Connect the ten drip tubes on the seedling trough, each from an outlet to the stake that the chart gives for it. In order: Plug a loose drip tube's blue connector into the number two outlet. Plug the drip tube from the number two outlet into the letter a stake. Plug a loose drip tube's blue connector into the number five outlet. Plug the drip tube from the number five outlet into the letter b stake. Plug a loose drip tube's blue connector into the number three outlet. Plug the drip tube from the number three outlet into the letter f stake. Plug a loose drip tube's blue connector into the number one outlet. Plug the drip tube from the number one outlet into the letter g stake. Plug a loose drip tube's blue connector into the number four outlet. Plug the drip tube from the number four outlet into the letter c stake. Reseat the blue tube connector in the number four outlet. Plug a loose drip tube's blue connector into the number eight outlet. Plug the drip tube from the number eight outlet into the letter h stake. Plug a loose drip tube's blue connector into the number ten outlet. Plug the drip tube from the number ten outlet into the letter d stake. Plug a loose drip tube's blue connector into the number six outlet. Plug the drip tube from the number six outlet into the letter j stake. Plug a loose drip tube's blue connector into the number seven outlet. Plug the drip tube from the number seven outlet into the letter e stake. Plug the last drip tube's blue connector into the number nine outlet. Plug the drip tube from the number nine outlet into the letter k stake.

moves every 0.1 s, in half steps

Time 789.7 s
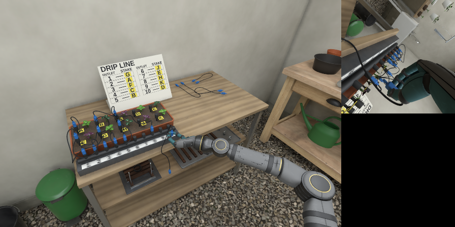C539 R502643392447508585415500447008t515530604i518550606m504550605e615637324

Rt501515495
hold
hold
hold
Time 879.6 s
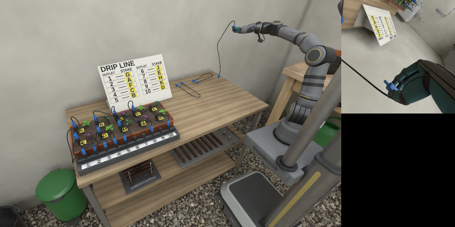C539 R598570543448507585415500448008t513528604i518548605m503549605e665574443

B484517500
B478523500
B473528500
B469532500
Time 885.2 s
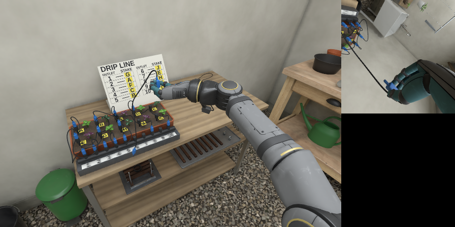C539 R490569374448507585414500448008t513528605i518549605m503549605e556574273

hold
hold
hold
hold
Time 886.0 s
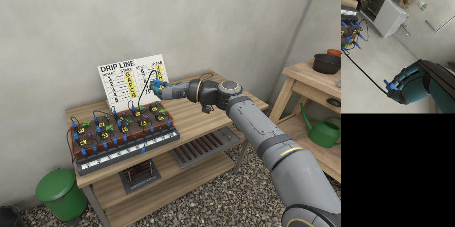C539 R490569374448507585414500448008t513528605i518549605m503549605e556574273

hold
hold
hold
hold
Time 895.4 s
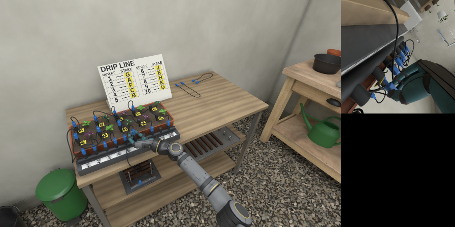C539 R458648398446489584416499446008t513528605i518548605m503549605e551657309

Rt502517494m501495498
R502504501
hold
hold
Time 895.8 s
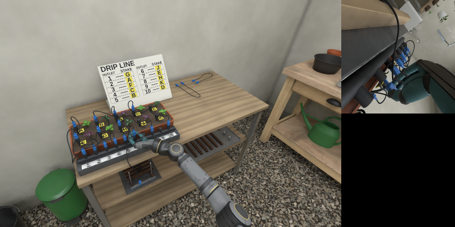C539 R458649398446490584416499446008t514529605i519549605m504549605e551658309

hold
hold
R500500500
hold
R498502501
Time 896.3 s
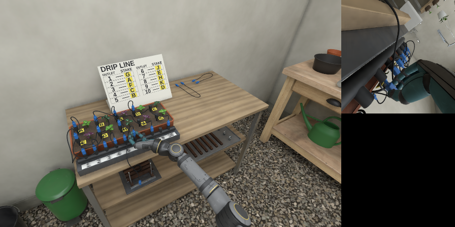C539 R458649398446490584416499446008t514529605i519549605m504549605e551658309

R500502500
R500502500
R502504499
hold
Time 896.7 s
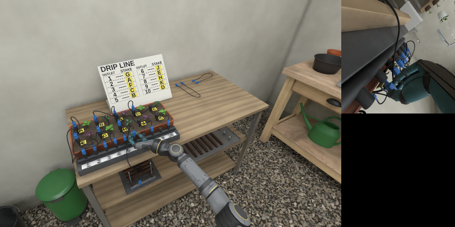C539 R458649398446489584416499446008t514529605i519549605m504549605e550658309

R500506500
Re490512495
R500506500
R501506502
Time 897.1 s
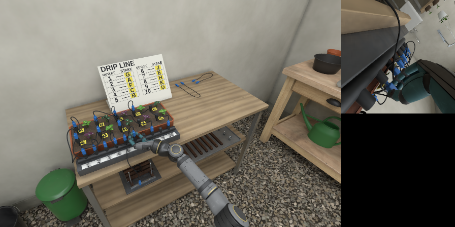C539 R458650398446489584416499446008t513529605i519549605m504549605e549660308

hold
hold
hold
hold
Rt504524489i498483493m500492497
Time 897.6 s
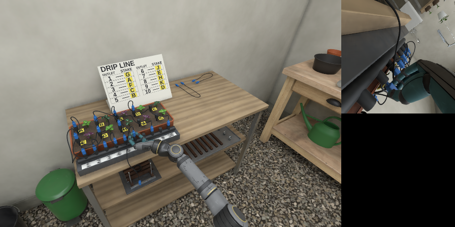C539 R458650398446489584416499446008t513529605i518549605m504549605e549660308

Rt505531484i498479489m500490495
R502504499t505531483
R500504500t505532483i500478489m501489495
R500506500
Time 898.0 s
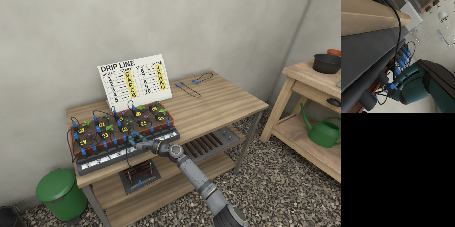C539 R458651398446489584416499446006t513530604i517548605m504549605e549660308

R500506500
R500506500
R500506500498500499500
R500508500
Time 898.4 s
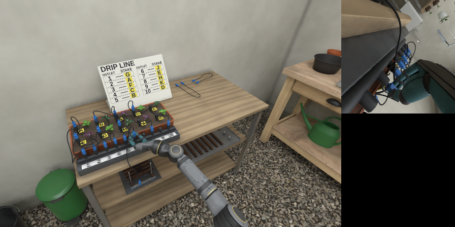C539 R458651398446490584416499446006t512530604i516548605m505549605e549660308

hold
R500510500
hold
hold
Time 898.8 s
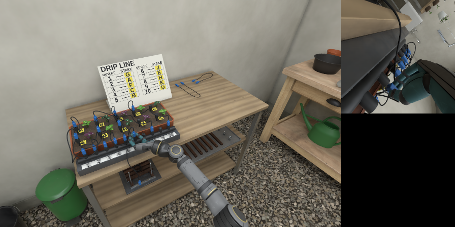C539 R458651398446490584416499446006t511530604i516548605m505549605e549660308

hold
hold
Rt508532483
hold
hold
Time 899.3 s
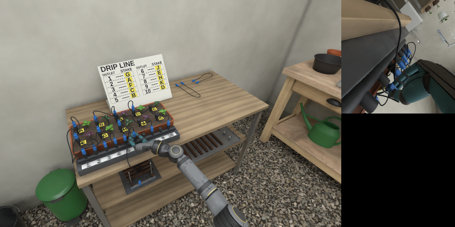C539 R458651398446490584416499446006t512530604i516548605m505549605e549660308

R501508502
R500510500
R500512500
R500516500e500508500
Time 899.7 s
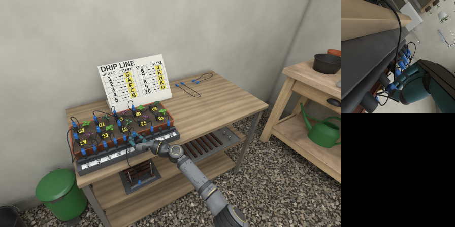C539 R458652398446490584416499446006t512530604i516548605m505549605e549661308

R501518502
R501520502e500514500
R501522502
R501524502e502516499
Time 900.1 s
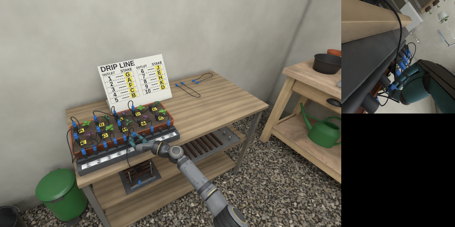C539 R458652398446489584416499446006t510530604i516549605m505549605e549662308

R501526502t507531483i501478489
hold
hold
R501520502
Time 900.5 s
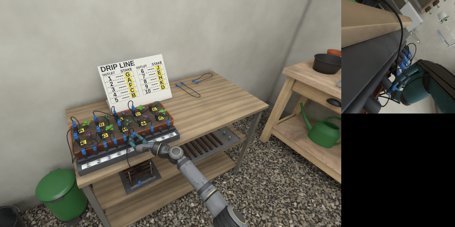C539 R458653398446489584416499446006t507530604i516548605m505550605e549663308

hold
hold
R501512502t510529486i500480491
R501506502t507521492i500486494m499492496
R501502502t503507498i500495498m500497499
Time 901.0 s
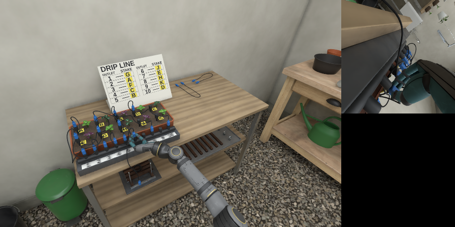C539 R458653398446490584416499446007t506530604i516548605m504550606e549663308

R501498502t501500500i499500500m501500500
R501496502t501499500i500501500m501501500
Rt501499500i500502500m500502500
Rt500499500i500502500m500502500
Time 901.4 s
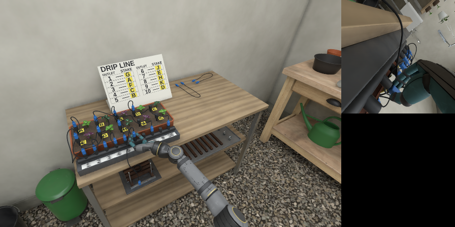C539 R458653398446491584416499446012t506527604i516551606m505552606e550662308

Rt501495500i500505500m500505500
Rt504495500i501506499m499503499
Rt505497500i501503499
Rt505499500i501501500
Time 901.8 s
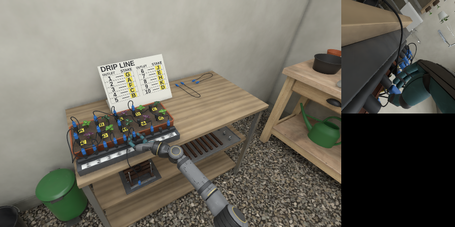C539 R458653398446491584416499446020t509523604i517556605m504555605e550662308

hold
Rm499500500
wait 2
R501498502498500501500
R501494502494500502500
R501490502490498503500
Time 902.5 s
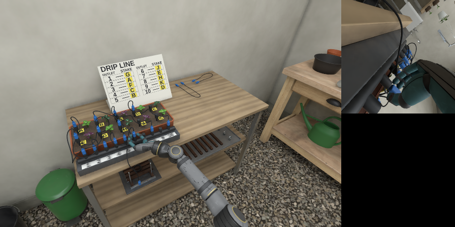C539 R458653398446491584416499446019t512523604i517555605m503555605e549662308

R501486502487498506500
R501484502483498507500
R499484502479498508500
R499482502478498509500
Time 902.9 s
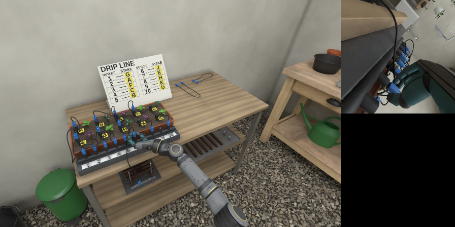C539 R458651398446496584416492446019t512523604i517555605m503555605e549660309

R501482502478498509500
R501480502478498509500
R502480501478498509500
R501480502479498508500
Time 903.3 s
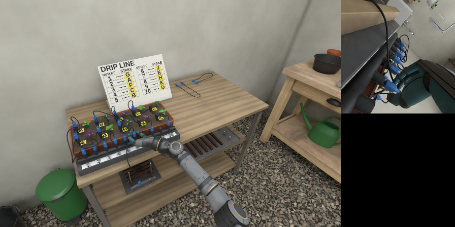C539 R458648399445503583418482446019t512523604i517555605m503555605e550658310

R501482502481498508500
R501484502485498506500
R501488502487498506500
hold
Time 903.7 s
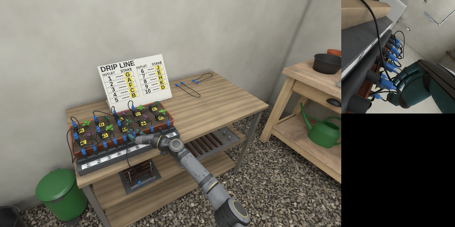C539 R458646399444509582419474447019t512523604i517555605m503555605e550656310

R500496500
hold
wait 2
R502498499
Re501504502
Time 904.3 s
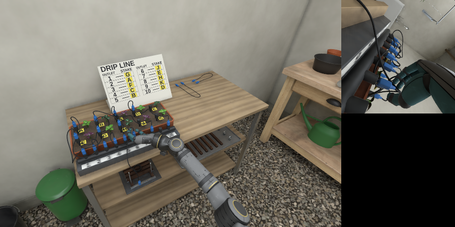C539 R458646399443510582419472448019t512523604i517555605m503555605e549655311

Re503508503
Re502514506
R500496500e504518505
R500496500e502520508
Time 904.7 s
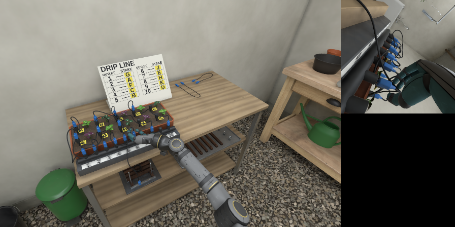C539 R458646399444510582419472448019t512523604i517555605m503555605e550657311

Re502520508
Re502520506
R502500499e502518506
Re501514504
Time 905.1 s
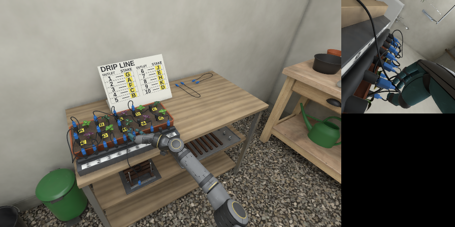C539 R458646399444510582419472448019t512523604i517555605m503555605e550660312

hold
hold
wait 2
Rt501501500i501498500m500498500
Rt501504500i501495500m500496500
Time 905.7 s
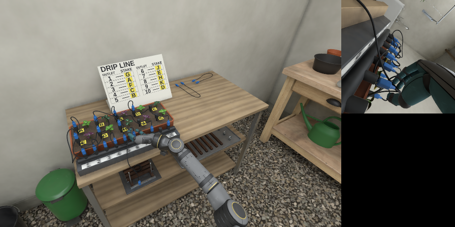C539 R458646399443510582419472448018t512524604i518554605m503554605e550661312

R500498500m500496500
Rt500503501i500495500m500495500
Rt500503501
Rt500503500
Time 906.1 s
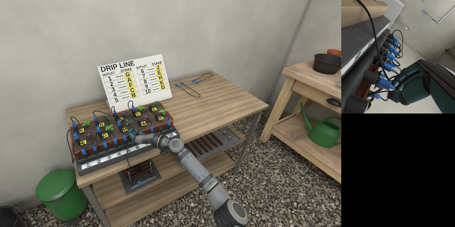C539 R458645399443510582419472448009t513528605i518549605m503549605e550661312

Rt500503499i500497499
Rt501509497i499493498m500497499
Rt500502500i500499500m500499500
Rt500506498i500497499m500498499
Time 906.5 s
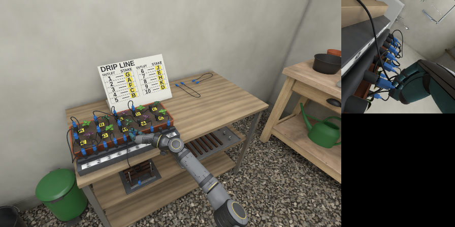C539 R458645399444510582419472448004t513531604i518547605m503548605e550661312

Rt501512496i500493497m501496498
hold
Rt501509497i499494498m500497499
Rt501507497i499495498
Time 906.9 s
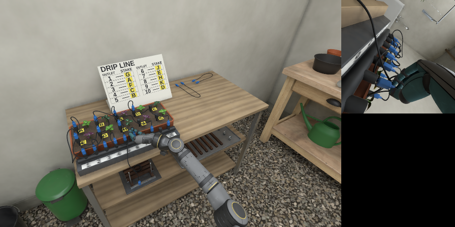C539 R458645399444510582419472448001t513533603i518546605m504546604e550661312

Rt501506498m500499500
Rt501505499i500496499
Rt501505499
Rt501504499i500497499
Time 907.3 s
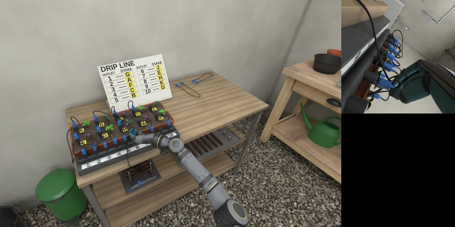C539 R458645399443510582419472448002t513532604i518546605m504547605e550661312

Rt500503499
Rt500502499i499498499m500499500
Rt500501500
R500502500i500499500
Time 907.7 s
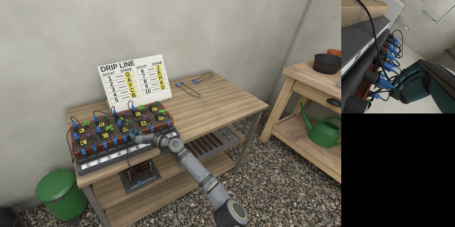C539 R458645399443510582419472448002t513532604i518547605m504547605e550661312

R500504500t500501500m499500500
R500508500t500501500
R501510502
R500512500m500499500
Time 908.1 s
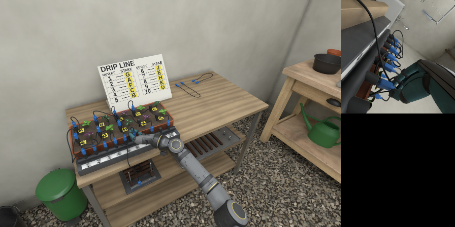C539 R458646399443510582419472448004t511531604i518547605m503547605e550661312

R500512500t501501500
R500514500
R501514502
R502512501
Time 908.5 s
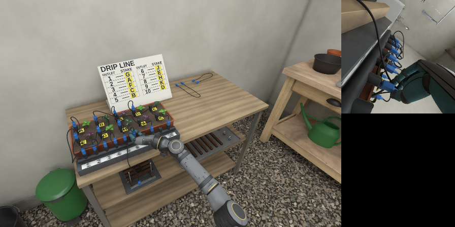C539 R458647399443509582419472448004t508531604i518548606m503547606e550662312

R501514502
R501514502
R501516502
R501516502
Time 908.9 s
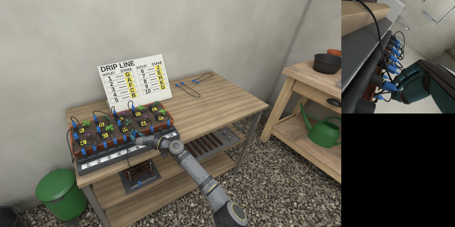C539 R458648399444509582419472448005t505531604i518548606m503548606e550663312

R501518502
R498518501
R500512500
R500510500
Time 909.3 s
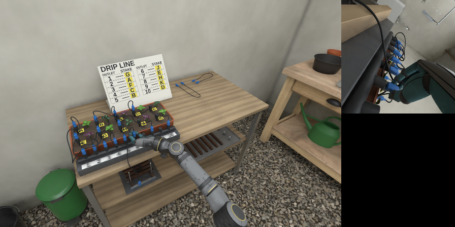C539 R458650399443509582420472448008t510528605i518549606m502550607e550664312

hold
hold
hold
Rt503505499i499496499m501495498
Rt504516495i499489496m501491496
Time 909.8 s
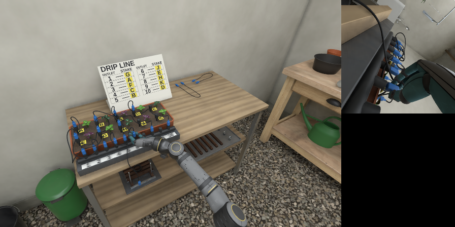C539 R458650398443509582420472448008t510529605i518549606m502550607e550664312

Rt505528488i498481492m502487494
Rt507538478i498473486m502483491
Rm502482491
hold
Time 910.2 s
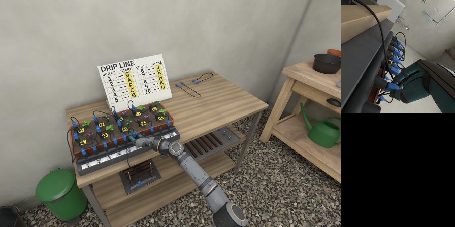C539 R458650399443509582420472448005t509532604i519548606m503550607e550664312

Rt508535479i497473485m501482490
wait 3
R501506502
R501508502
R500510500
R498512501
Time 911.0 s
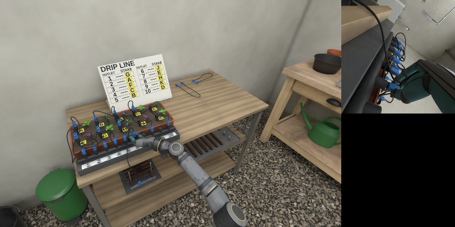C539 R458651399443509582420472448005t508532604i518548606m501550607e550664312

R498514501
R499516502
R501518502
R501518502
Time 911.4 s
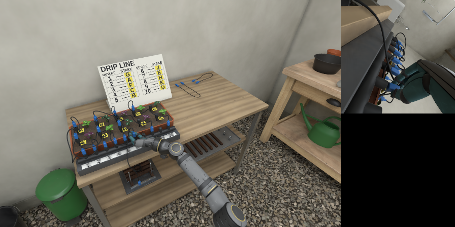C539 R458651398443509582420472448005t508532604i518548606m501551607e550664311

R500520500
R501522502t510535479i498473485m503482491
R499522502
R499524502
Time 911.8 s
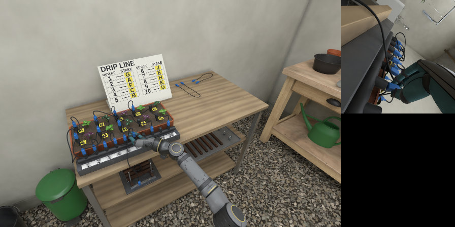C539 R458651398443508582420471448005t509532604i518549606m504552607e550665311

R499504502
R501492502499500498500
hold
Rt515535480
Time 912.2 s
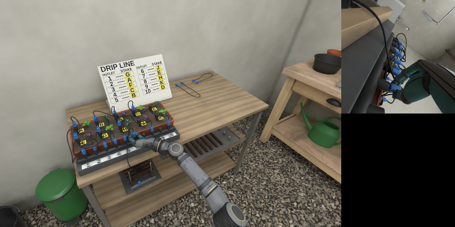C539 R457652399443510582420472448004t504533603i518547606m509551607e550665311

hold
hold
Rt507520492i498486494m496489495
R502496499499500498500t499500500i499500500m500499500
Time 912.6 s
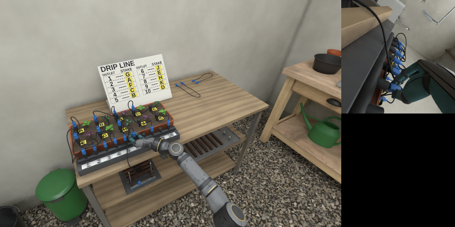C539 R457652399443510582420472448005t505532604i518548606m508551607e550664311

Rt500499500i500501500m501501500
Ri501502500m501502500
Rt500500499i501502499m501502499
Rt500499499
